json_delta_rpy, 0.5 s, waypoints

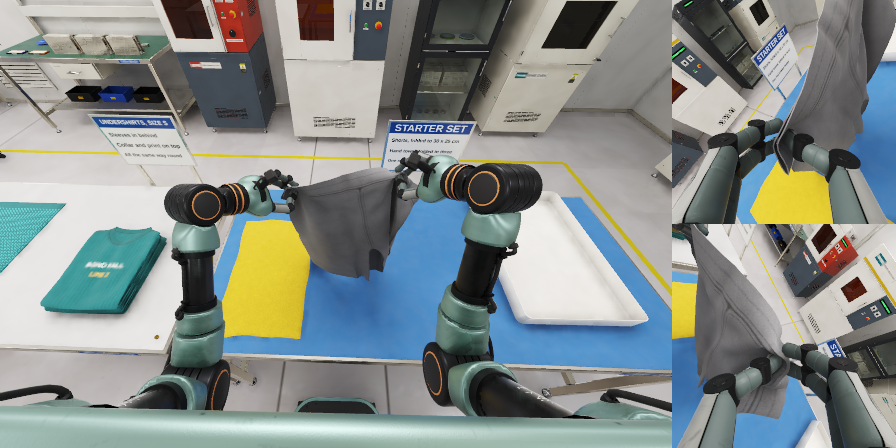R 569 -138 526, 76 37 -54, 66 -41 63, 0, tips 0 -10 143, 12 6 144, -12 6 144. L 569 114 470, 67 -54 -51, -74 -47 -47, 0, tips 0 5 141, 12 -9 145, -12 -8 144. Base. Head 1 51. Camera 130 1 898, 62 1 -78, 2 -100 0

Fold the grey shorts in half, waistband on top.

{"right": {"position": {"x": -8.5, "y": -1.0, "z": -4.2}, "thumb": {"thumb_x": 0.0, "thumb_y": 16.6, "thumb_z": -8.8}, "index": {"index_x": 0.0, "index_y": -9.9, "index_z": -4.6}, "middle": {"middle_x": 0.0, "middle_y": -10.3, "middle_z": -4.9}}, "left": {"position": {"x": -8.3, "y": 19.6, "z": 45.2}, "rotation": {"roll": 9.5, "pitch": -4.9, "yaw": 2.5}, "thumb": {"thumb_x": 0.0, "thumb_y": -12.2, "thumb_z": -6.6}, "index": {"index_x": 0.0, "index_y": 11.9, "index_z": -5.4}, "middle": {"middle_x": 0.0, "middle_y": 11.8, "middle_z": -5.4}}}
